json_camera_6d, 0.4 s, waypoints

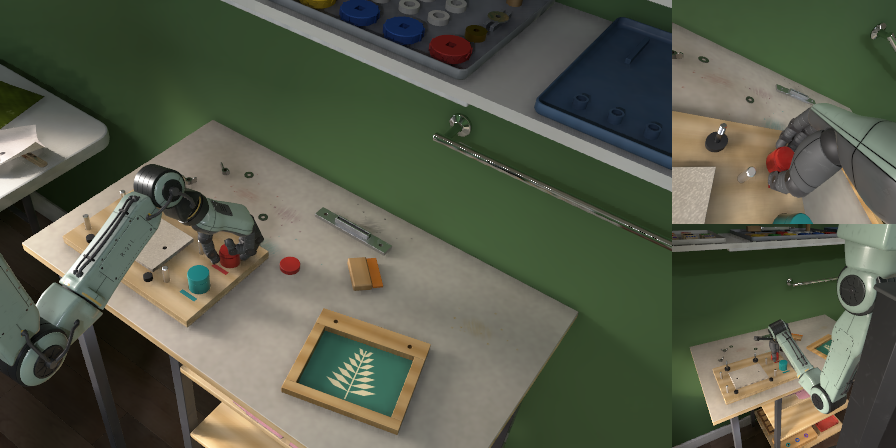R -216 58 1521, -5 72 69, 92 -24 32, 37, tips 20 26 149, 31 82 150, 8 82 150, -13 48 80. Base. Camera 1148, 5 -72 -69
{"arm": {"position": [-0.216, 0.058, 1.521], "rotation": [-0.396, -0.649, 0.650, 0.917, -0.240, 0.319], "gripper": 0.037, "thumb": [0.020, 0.026, 0.149], "index": [0.031, 0.082, 0.150], "middle": [0.008, 0.082, 0.150], "ring": [-0.013, 0.048, 0.080]}, "base": [0.000, 0.000, 0.000]}

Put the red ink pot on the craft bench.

{"arm": {"position": [-0.216, 0.055, 1.519], "rotation": [-0.396, -0.649, 0.650, 0.917, -0.240, 0.320], "gripper": 0.020, "thumb": [0.021, 0.041, 0.146], "index": [0.030, 0.074, 0.148], "middle": [0.007, 0.076, 0.148], "ring": [-0.013, 0.049, 0.075]}, "base": [0.000, 0.000, 0.000]}
